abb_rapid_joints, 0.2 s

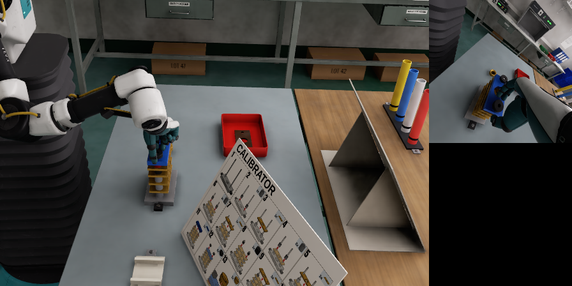R joints 25 46 89 83 -102 -67, 445 -391 968, 0 1 -100, 21 98 1, 41, tips 15 19 124, 24 75 125, 6 75 125, -10 40 66, -21 39 59. Torso joints 400. Base. Camera 498 -1347 1683, 8 81 -58, 100 -8 3
MoveAbsJ [25.3,45.8,88.9,82.8,-102.2,-66.8], vmax, fine, tool0;
g_MoveTo 41.4;
Set_thumb [14.9,18.5,124.3];
Set_index [23.6,75.1,125.4];
Set_middle [6.0,74.8,125.1];
Set_ring [-10.0,39.9,65.7];
Set_little [-21.4,38.7,59.5];
Set_torso [400.2];
Set_base [0.0,0.0,0.0];

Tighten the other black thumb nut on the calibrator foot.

MoveAbsJ [29.0,43.1,85.3,80.8,-108.8,-73.3], vmax, fine, tool0;
g_MoveTo 41.6;
Set_thumb [15.3,17.8,124.7];
Set_index [23.6,75.0,125.4];
Set_middle [6.0,74.7,125.2];
Set_ring [-10.0,40.0,65.2];
Set_little [-20.9,39.4,59.6];
